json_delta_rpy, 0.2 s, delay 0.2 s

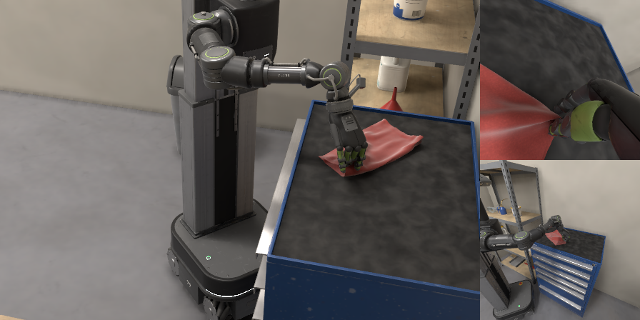R 627 -60 1006, -16 2 -99, 98 -9 -16, 4, tips 18 47 113, 24 79 114, 7 56 117, -11 62 111, -29 89 95. Camera 1634 -1031 1976, -68 44 -58, 53 85 2

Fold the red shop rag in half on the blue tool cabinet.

{"arm": {"position": {"x": 6.6, "y": -1.0, "z": -5.6}, "rotation": {"roll": 0.1, "pitch": 1.7, "yaw": 0.8}, "grip": 0.00}}
